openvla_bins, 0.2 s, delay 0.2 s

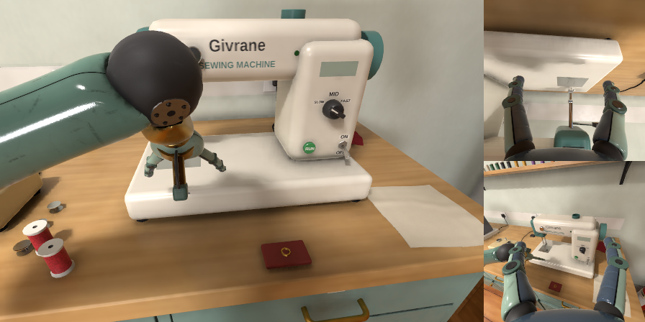R 180 -162 87, -44 -36 82, 90 -23 38, 83, tips 0 -50 96, 0 49 97. L -77 12 341, -8 42 91, -99 7 -12, 83, tips 0 50 96, 0 -50 97. Camera 298, 0 -86 -51

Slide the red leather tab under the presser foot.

128 128 128 128 128 128 255 128 128 128 128 128 128 160 148 122 124 129 129 255 128 128 128 128 128 128
